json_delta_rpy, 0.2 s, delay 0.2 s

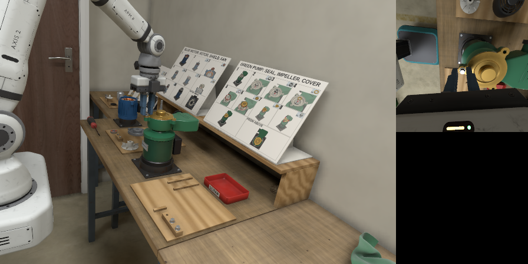R 487 147 1006, 0 -1 -100, 98 19 0, 18. Camera 137 -709 1292, 52 78 -35, 85 -51 14

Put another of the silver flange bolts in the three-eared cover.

{"arm": {"position": {"x": -0.6, "y": -3.3, "z": 13.1}, "rotation": {"roll": 0.0, "pitch": 0.0, "yaw": 2.9}, "grip": 0.22}}
